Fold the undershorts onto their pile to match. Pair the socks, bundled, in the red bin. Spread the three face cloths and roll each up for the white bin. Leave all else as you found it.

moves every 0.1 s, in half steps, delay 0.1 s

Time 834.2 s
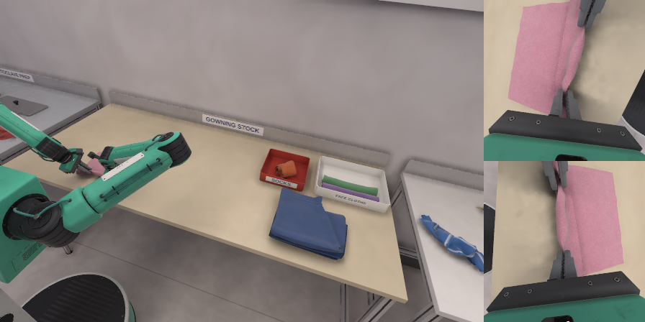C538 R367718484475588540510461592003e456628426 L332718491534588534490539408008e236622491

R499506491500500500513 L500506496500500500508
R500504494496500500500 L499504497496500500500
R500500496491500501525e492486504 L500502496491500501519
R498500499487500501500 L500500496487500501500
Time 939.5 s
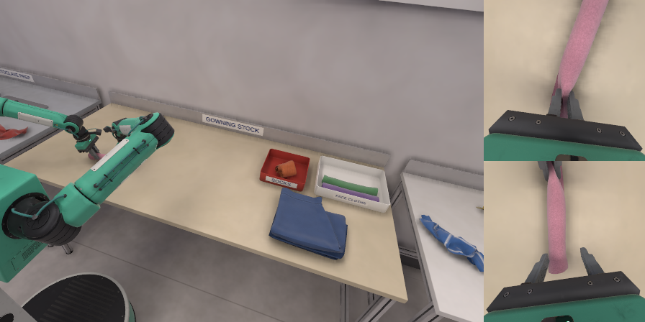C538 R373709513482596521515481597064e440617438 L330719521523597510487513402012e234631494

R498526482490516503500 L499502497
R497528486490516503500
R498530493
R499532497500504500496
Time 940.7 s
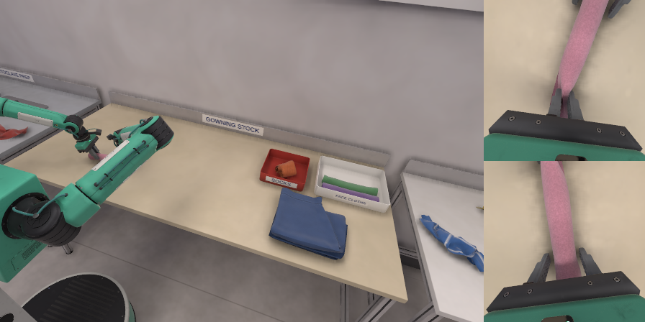C538 R372721510482597517526488596048e439622441 L330719521523597510487513402012e234631494

hold
R501500498
R501500498500500500495
hold
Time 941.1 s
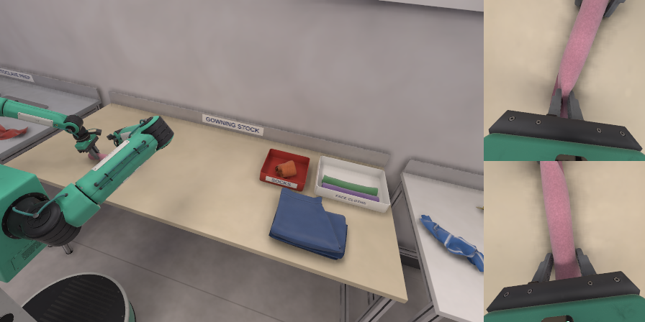C538 R373721510482597517526488596042e439622441 L330719521523597510487513402012e234631494

hold
hold
R499498497500500500495
hold
hold
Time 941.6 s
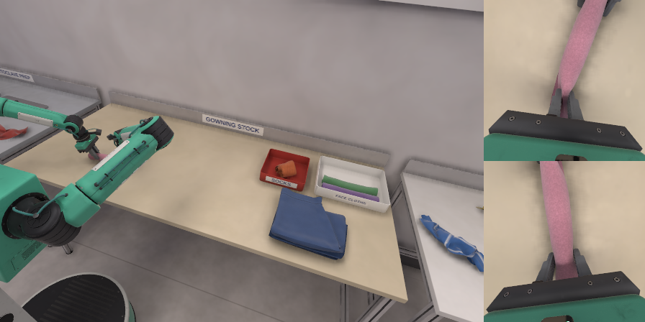C538 R373721510482597517526488596037e439622441 L330719521523597510487513402012e234631494

hold
R501498498502500501495
hold
R501498498500500500490
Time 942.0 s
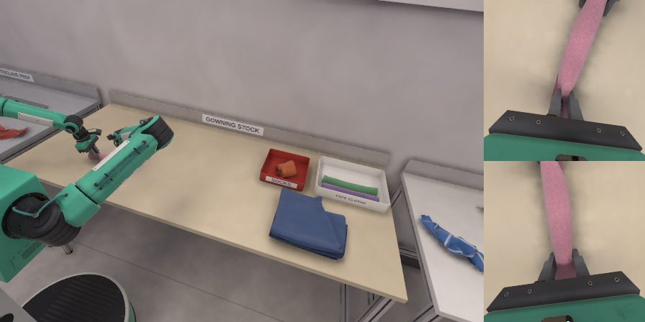C538 R373721510482597517526488596032e439622441 L330719521523597510487513402012e234631494

hold
R499496497500500500490
R501492498
R501490498500500500492
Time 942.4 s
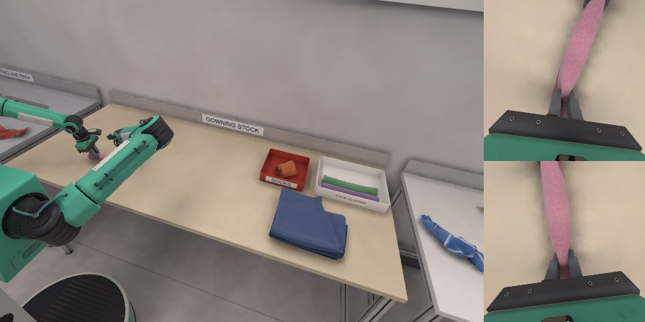C538 R372720510482597517526488596015e439622441 L330719521523597510487513402012e234631494

R501490498
R499492497
hold
hold
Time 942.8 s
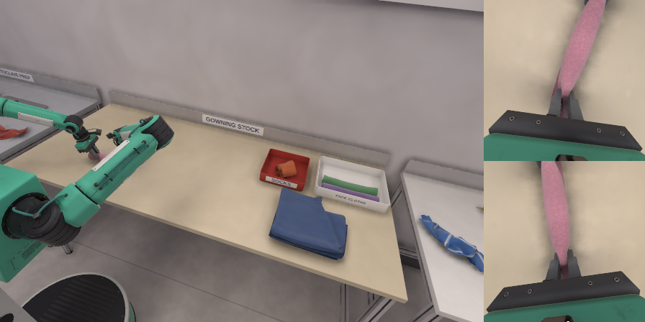C538 R372719510482597517526488596013e439621440 L330719521523597510487513402012e234631494

hold
R501492496 L499494497499506502500
R500484494503502499500 L497488497499510502500
R500476494504502500500 L499480497498512499500
R500472496504500500500e496480492 L499474497498512499500
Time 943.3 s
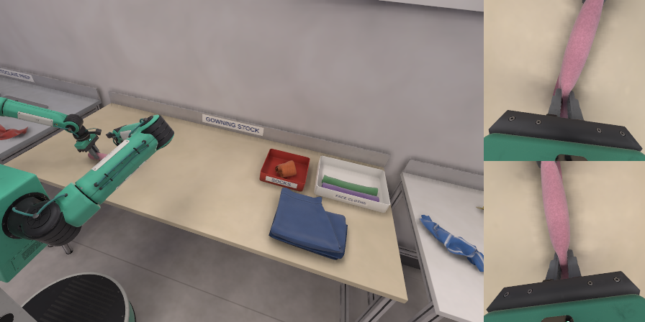C538 R373717510483597518527487595013e439620440 L330718521523597509483513402012e233631494

R501468498503500499500e496480492 L498470499500514500500
R501464498503502499500 L500466500500514500500
R501460498503502499500 L502462501
R501456498 L501458503501504503500
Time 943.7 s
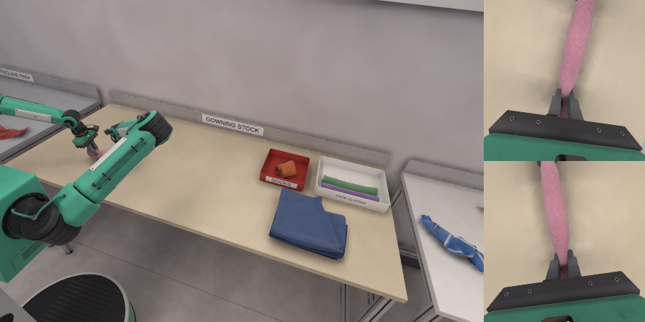C538 R372711510483596521527484595013e439615437 L330712522524597506475512404012e231630493

R502450501503502499500 L502450505502504501500
R503444503 L502442507502504501500e502476494
R504436506503502499500 L503436510e505472493
R504432508 L504432512503502499500
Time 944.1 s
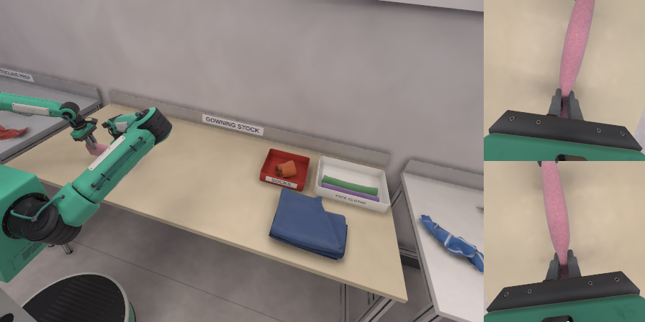C538 R373701510484596522528483594013e439611434 L330702523524597506472513405012e231626492

R504426508502502501500 L504428512503504499500
R504428508 L503426514
R505452504503500499500 L504452508502502501500
hold
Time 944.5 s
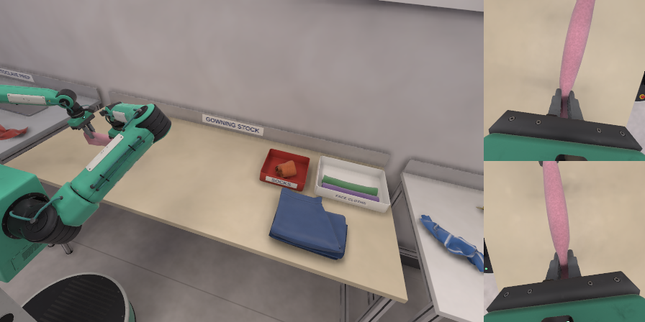C538 R373686512484596524529482594013e440606431 L331687526525597507471515405012e231620490

hold
hold
R499498497
hold
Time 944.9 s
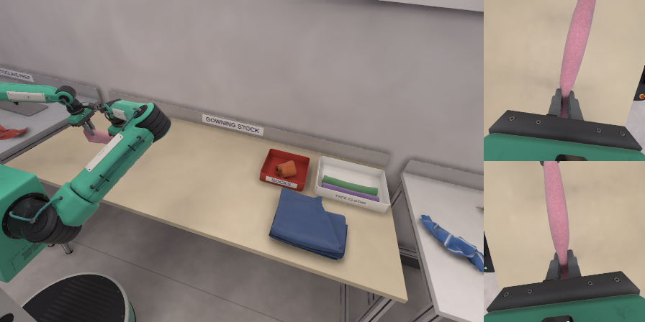C538 R374684513485596524529481594013e440605430 L331685527525597508471515405012e231620490

B500499500
L499498497 B500496500
B501492500
B501488500
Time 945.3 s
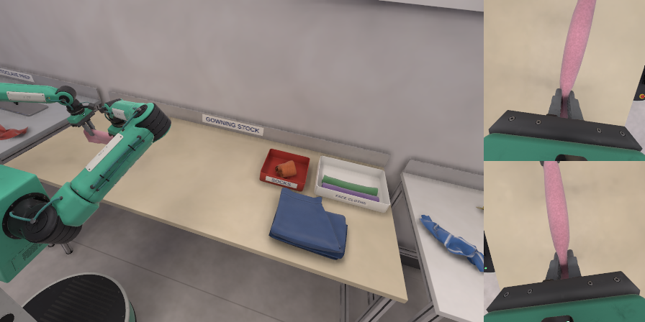C538 R374684512485596524529481594013e440605430 L332685527525597508471515405012e232620489

B501484500
B501480500
B502475499
B502471499
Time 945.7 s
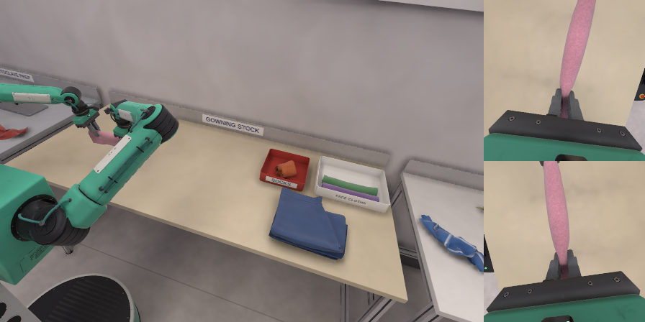C538 R382684511485596524529481594013e447605429 L339685525525597508471515405012e238620488

B502467500
B502464500
B503460499
B503457499
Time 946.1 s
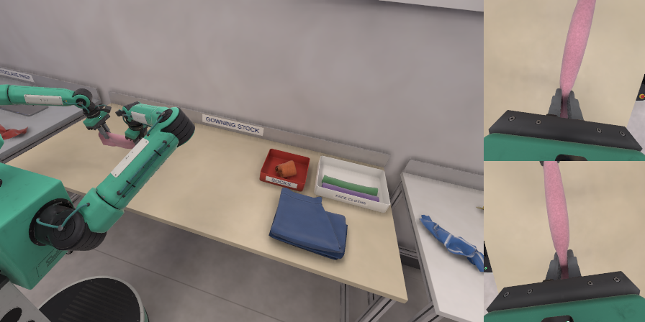C538 R396684507485596524529481594013e460605425 L354685522525597508471515406012e252620485

B503453500
B504449500
B504446499
B504443499
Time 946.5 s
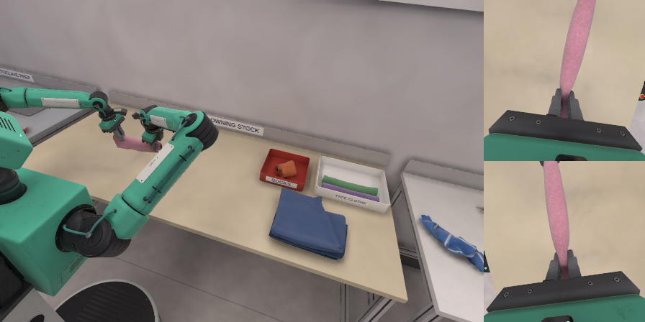C538 R416684503485596524529481594013e480605421 L374685517525597508471515406012e271620481

B504441499
B504438499
B504436499
B505433499
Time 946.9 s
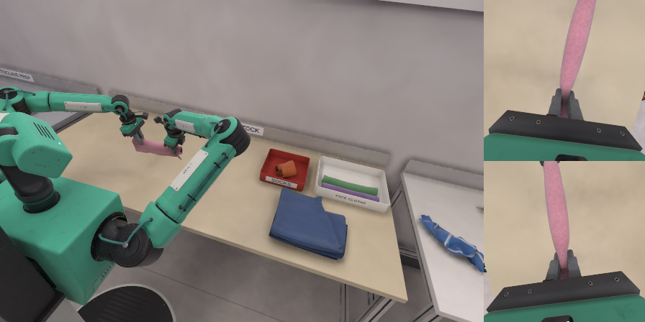C538 R442684497485596524530481594013e504605415 L400685511525597508471515406012e296620475

B505431499
B505429499
B505427499
B505427499
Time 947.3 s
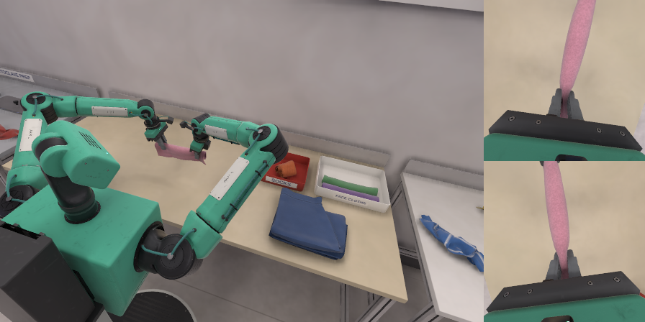C538 R472684490485596524530481594013e534605408 L430685505525597508470515406012e325620469

R501498498 B505425499
B505425499
B505424499
B505423499
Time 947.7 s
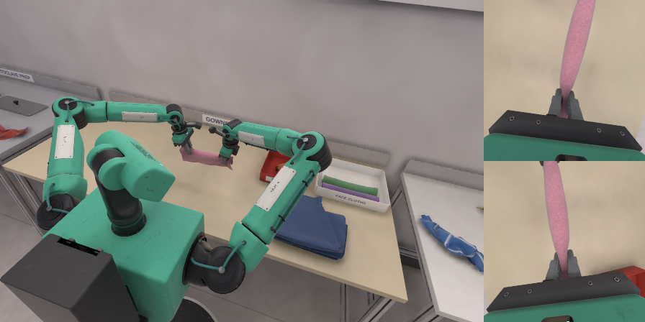C538 R503684482485596524530481593013e565605400 L461685497525597508470515406012e357620462

B505423499
B505423499
B505423499
B505423499
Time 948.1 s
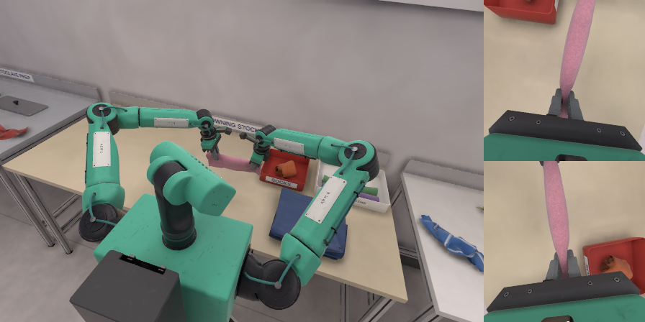C538 R536684474485596524530481593013e597605392 L494685489525597508470515406012e389620454

B505424499
B505425499
B505426499
B505428499
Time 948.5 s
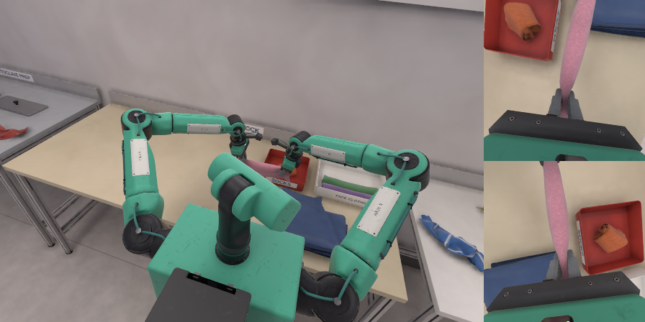C538 R568684466485596524531481593013e629605384 L526685481525597507469515406012e421620447

B505430499
B505432499
B505433499
B504435499
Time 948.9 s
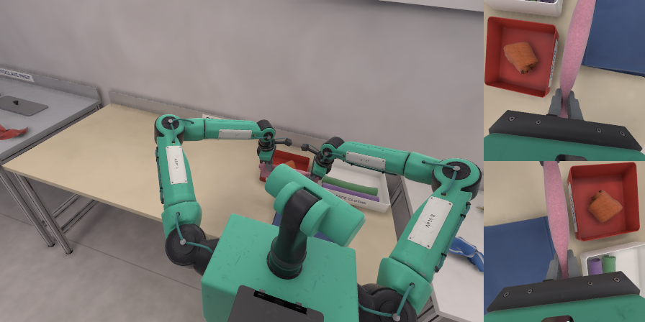C538 R601684458485596524531481593013e665605375 L559685473525597507469515406012e458620438

B504438499
B504440499
B504444499
B504447499
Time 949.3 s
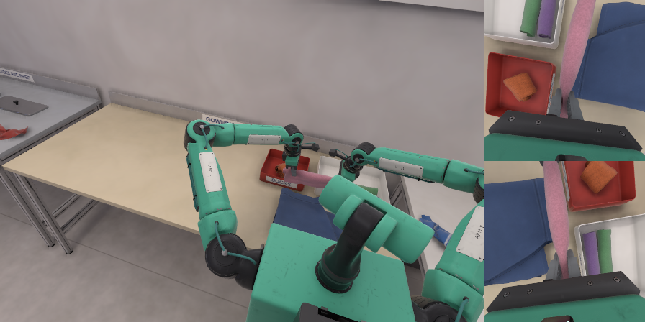C538 R624684452485596525531481593013e685605369 L582685468525597507469515406012e478620433

R498498499500502500500 B503449499
R499498497 B503453500
B503457500
B503460499
